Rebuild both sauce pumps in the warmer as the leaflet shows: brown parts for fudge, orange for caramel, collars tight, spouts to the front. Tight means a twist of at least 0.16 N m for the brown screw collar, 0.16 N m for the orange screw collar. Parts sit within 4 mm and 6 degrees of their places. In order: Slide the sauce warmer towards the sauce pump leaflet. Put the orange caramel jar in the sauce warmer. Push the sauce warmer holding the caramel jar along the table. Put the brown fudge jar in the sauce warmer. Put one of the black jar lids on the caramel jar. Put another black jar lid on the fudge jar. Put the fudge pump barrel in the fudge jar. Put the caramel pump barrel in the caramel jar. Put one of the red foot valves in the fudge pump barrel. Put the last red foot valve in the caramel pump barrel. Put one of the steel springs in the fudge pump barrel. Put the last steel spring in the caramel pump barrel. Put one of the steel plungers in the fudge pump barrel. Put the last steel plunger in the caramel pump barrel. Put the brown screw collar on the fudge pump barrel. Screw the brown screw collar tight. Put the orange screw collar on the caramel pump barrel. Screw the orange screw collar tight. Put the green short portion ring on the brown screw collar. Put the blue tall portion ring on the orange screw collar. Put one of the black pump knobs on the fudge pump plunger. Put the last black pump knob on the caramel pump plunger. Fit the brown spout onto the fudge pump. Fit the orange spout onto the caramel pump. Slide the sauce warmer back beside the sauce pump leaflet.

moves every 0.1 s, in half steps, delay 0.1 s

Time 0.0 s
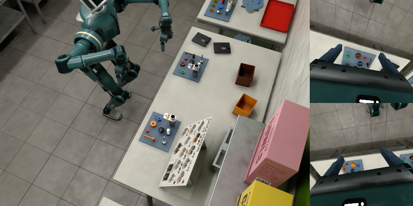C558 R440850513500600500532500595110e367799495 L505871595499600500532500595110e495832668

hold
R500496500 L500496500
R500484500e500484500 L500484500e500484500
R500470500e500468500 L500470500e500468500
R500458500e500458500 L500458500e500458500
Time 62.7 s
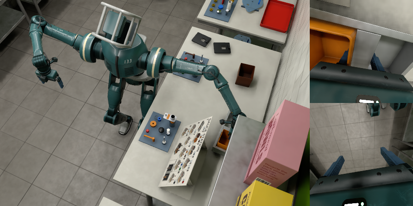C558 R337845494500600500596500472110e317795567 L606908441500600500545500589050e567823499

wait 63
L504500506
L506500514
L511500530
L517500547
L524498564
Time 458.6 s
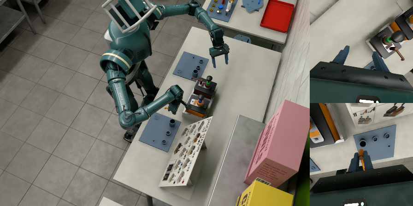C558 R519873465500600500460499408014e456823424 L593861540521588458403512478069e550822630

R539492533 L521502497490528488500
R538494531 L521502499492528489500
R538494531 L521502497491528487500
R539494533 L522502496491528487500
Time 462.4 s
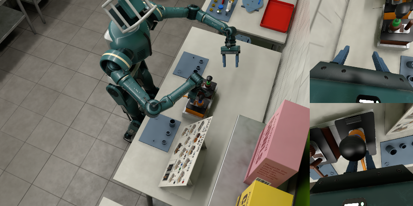C558 R546879488499600500460500408027e485828443 L607862539507572430417543536069e549829628

hold
hold
R498490499
R496476500500500500540
R493456505499500497540
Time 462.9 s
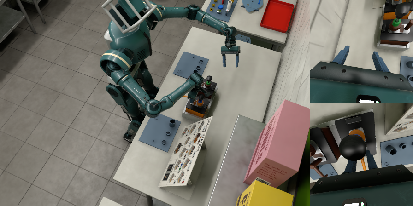C558 R546878488500600500460500408028e485827443 L607862539507572430417543536069e549829628

R488444514497500496540
R482458527493500487500
R477480536489500477500
R470496541490498475500
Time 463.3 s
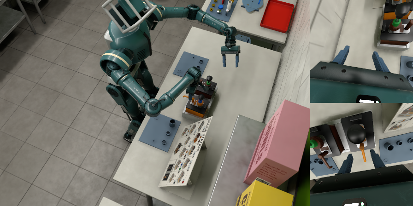C558 R543869491505600497460499408057e486824442 L607862539507571430417543536069e549829628

R466504545490498475500
R465506547489500474500
R468506546487500473500
R476512539489500474500
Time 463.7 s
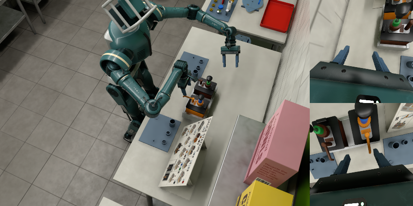C558 R535869502528595487460499408070e486826443 L607862539507572430417543536069e549829628

R485520533489500474500
R494530529489500474500
R499538529489500472500e520512528
R503542526489500474500e526500529
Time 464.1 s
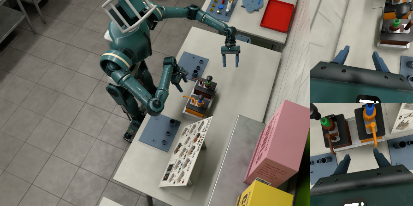C558 R532874509546586479460499408070e490830448 L607862539507572430417543536069e549829628

R505540521489498477500e525494531
R504532513493498483500e520496523
R502520510496500489500e514496516
R500510504498500495500
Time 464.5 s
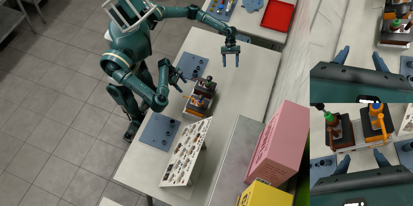C558 R533882513559576474461499408070e494829454 L607862539507572430417543536069e549829628

hold
hold
hold
R500502500 L500504500
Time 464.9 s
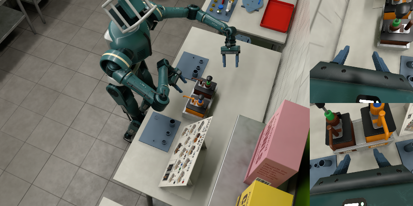C558 R533883514561575474461499408070e494829454 L607862539507572430417543536069e549829628

R500514500e500514500 L500514500e500516500
R500530500e500530500 L500530500e500532500
R500544500e500540500 L500544500e500542500
R500552500e499546502 L500552500e498544499
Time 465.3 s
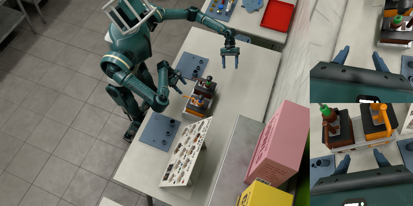C558 R533889514560575474461499408070e494834454 L607868539507572430417543536069e549835628

R500546500e499544502 L500548500e498542499
R502538501e500538500 L500538500e500538500
R500536500e500536500 L500534500e500536500
R500534500e500534500 L500534500e500534500
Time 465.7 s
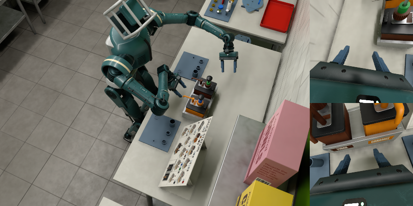C558 R533899514561575474461499408070e494843454 L607878539507571430417543536069e548844628

R500534500e500534500 L500534500e500534500
R500534500e500534500 L500534500e500534500
R500532500e500534500 L500532500e500534500
R500522500e503530499 L500524500e502530501
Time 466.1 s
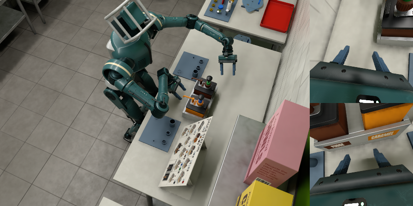C558 R533906514561575474461499408070e494851454 L607886539507571430417543536069e548852628

hold
L500500500
hold
hold
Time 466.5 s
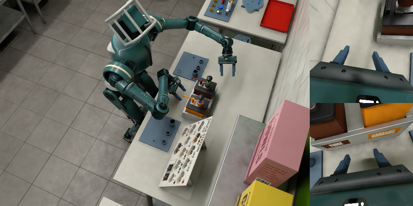C558 R533907514561575474461499408070e495853454 L607886539507571430417543536069e549853628

hold
R511504496500502500500e506486501
R522506493e510472503
R528504489
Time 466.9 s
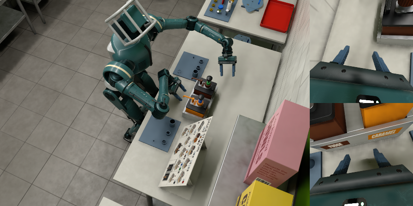C558 R536908513560575473460499408070e496850455 L607887539507572430417543536069e549853628

R529502488
R523500489
R517498493
R513500496
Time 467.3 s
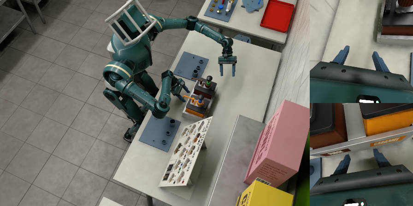C558 R541908511560575473460499408070e495848453 L607887538507572430417543536069e549853628

R512500495
R509500496
R506500496
R508500497
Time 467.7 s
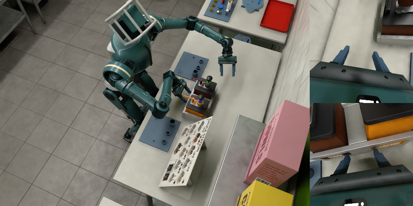C558 R543908510560575473460499408070e495848453 L607887538507572430417543536069e549853628

R511500496
R514500494
R517500493e503490499
R521498490
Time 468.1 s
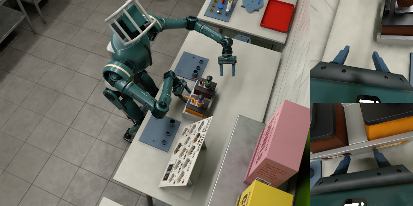C558 R543908510559576474460500408070e495847453 L607886539507571430417543536069e549853628

R525498486
R531498484
R537498481
R543498477
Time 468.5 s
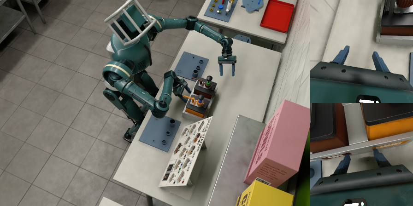C558 R543908510558577474460499408070e495847453 L607886539507571430417543536069e549853628

R548496475
R555496472
R561496468
R562496466
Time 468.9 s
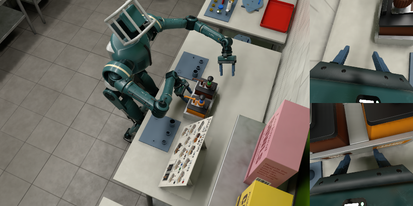C558 R546908510557578475460499408070e495847453 L607886539507571430417543536069e549853628

R552500473
R540498478
R541494476
R541494476
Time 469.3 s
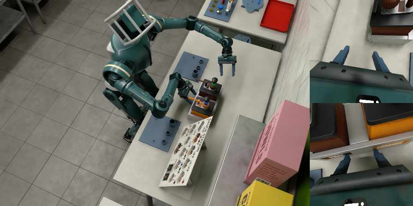C558 R552908507558577475461499408070e495846452 L607886539507571430417543536069e549853628

R540496475
R536498478
R533498479
hold
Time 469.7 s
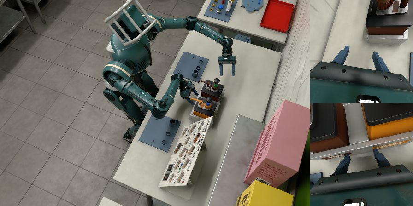C558 R555908505558577475461500408070e495846452 L607886539507571430417543536069e549853628

hold
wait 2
R532496481
R535496480
R541496476
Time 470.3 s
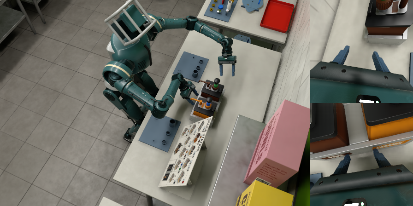C558 R555908505558577475461499408070e495846452 L607886539507571430417543536069e549853628

R548496473
R555496467
R561494464
R566494462
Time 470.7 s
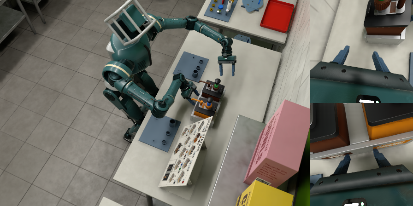C558 R557908505557578475460499408070e495846453 L607886539507571430417543536069e549853628

R566496462e504490502
R564494463
R502504501502500501500
R502504501500500500500
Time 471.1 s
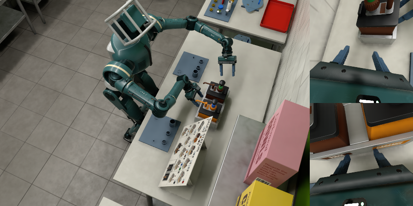C558 R562908502558578475461499408070e496845453 L607886539507571430417543536069e549853628

hold
hold
R501500498
hold
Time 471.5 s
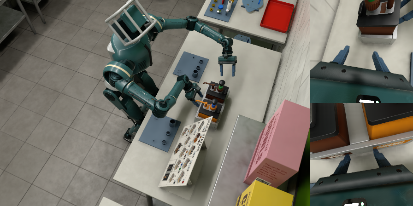C558 R562909503557578475461499408070e496845453 L607887538507572430417543536069e549853628

R504496497499500497500
R506492496497500492500
R509494496
R513496493497502496500
R518498491
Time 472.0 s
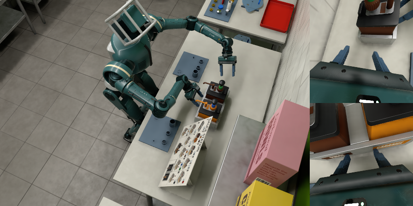C558 R562908503560576474461500408070e496845453 L607887539507571430417543536069e549853628

R522498489
R525496486
R529496483
R534496481
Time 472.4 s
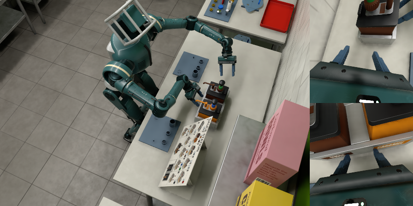C558 R563908503558577474461499408070e496845453 L607886539507571430417543536069e549853628

R538498479
R540496473
R543496473
R546494472
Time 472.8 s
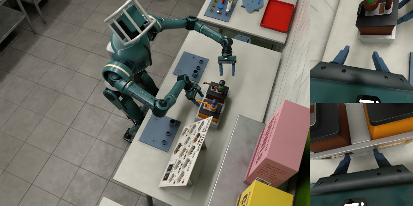C558 R563908503557578475461499408070e496845454 L607886539507571430417543536069e549853628

R548494471
R549494469
R544496471
R531498480
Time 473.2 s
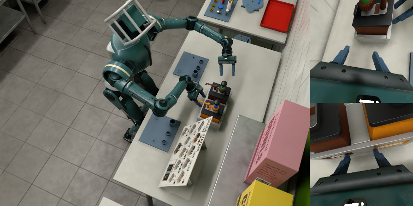C558 R568908501558577474460499408070e497845454 L607887539507571430417543536069e549853628

R530496481
R535496480
R539496477
R541496476497500492500
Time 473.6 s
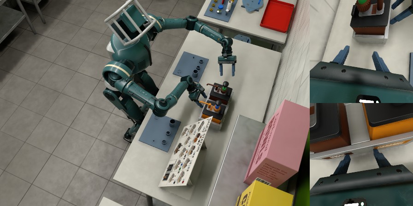C558 R569908501558578474460499408070e497845454 L607886539507571430417543536069e549853628

R543496473
R544496471e502492501
R547496470
R548494468
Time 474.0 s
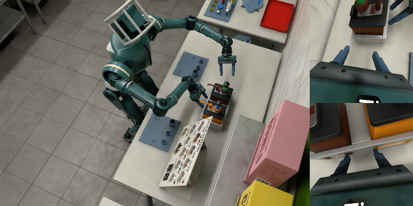C558 R570908500557578475460500408070e497844455 L607886539507571430417543536069e549853628

R549494469
R547496470
R536496478
R530496481
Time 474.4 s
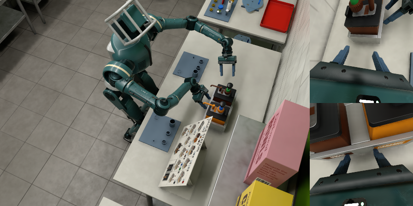C558 R575908498559577474460500408070e498844455 L607886539507571430417543536069e549853628

R532496481
R536496478
R538496474
R540496473
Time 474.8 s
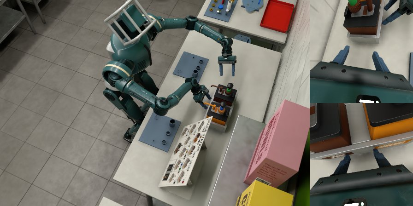C558 R576908498558578475460500408070e498845456 L607886539507571430417543536069e549853628

R544496471
R545496469
R545494469
R548494468
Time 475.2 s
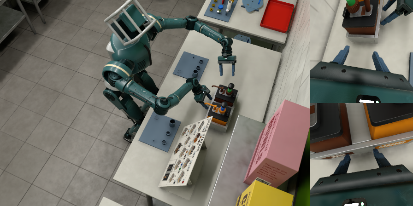C558 R577908497558578475460500408070e498845457 L607886539507571430417543536069e549853628

R544494471
R540494473
R540494473
R544496471
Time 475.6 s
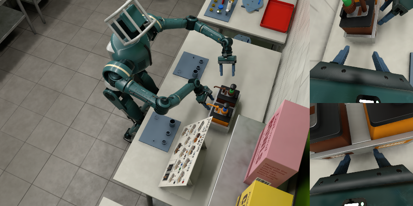C558 R580908496558578475460500408070e499845458 L607886539507571430417543536069e549853628

R544496471
R545494469
R542496470
R539496473
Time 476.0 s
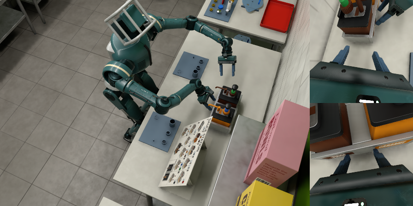C558 R583908495558577475460500408070e499845458 L607886539507571430417543536069e549853628

R539498473
R541498472
R542496470
R540494469
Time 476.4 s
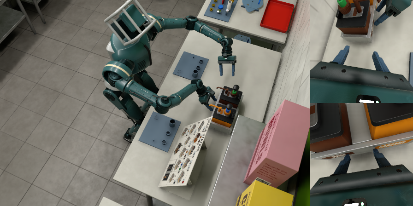C558 R584908495558578475460500408070e500845459 L607886539507571430417543536069e549853628

hold
hold
hold
hold
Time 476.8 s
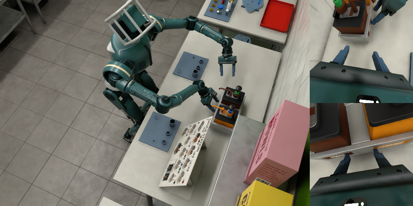C558 R587908492559577474460500408070e500845460 L607886539507571430417543536069e549853628

R521498486
R524498483
R530498481
R533496479
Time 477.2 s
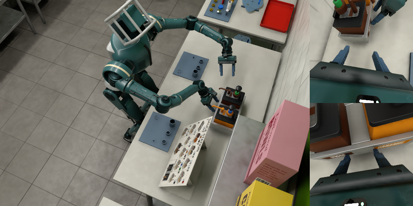C558 R587908493558577474460500408070e500845460 L607886539507571430417543536069e549853628

R538494474
R540494471
R540494469
R543494468
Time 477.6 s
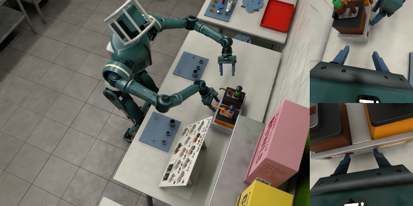C558 R589908493558578475460500408070e501845461 L607886539507571430417543536069e549853628

R543494468
R543494468
R539496473
R536494473
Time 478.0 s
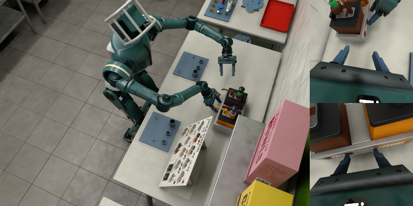C558 R592908491558577475460500408070e501846462 L607886539507571430417543536069e549853628

R536496473
R539496473
R540496471
R542494470
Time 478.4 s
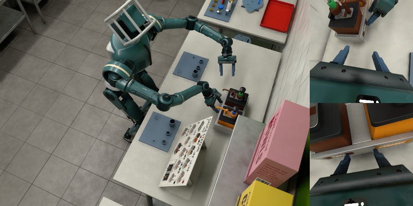C558 R593908491558578475460500408070e502846464 L607886539507571430417543536069e549853628

R543494468
R543496468
R540496471
R533496474
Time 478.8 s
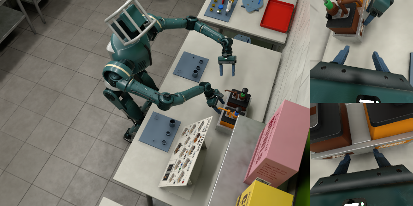C558 R597908489558578475460500408070e503846465 L607886539507571430417543536069e549853628

R537496472
R540498471
R540496469
R541496467
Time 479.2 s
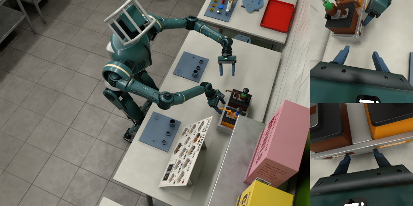C558 R598908489558577475460500408070e503847467 L607886539507571430417543536069e549853628

R540496466
R537496472
R534494472
R536494473
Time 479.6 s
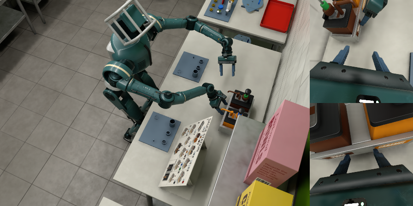C558 R601908487558578475460500408070e504847469 L607886539507571430417543536069e549853628

R537496472
R537496472
R535496471
R535496471
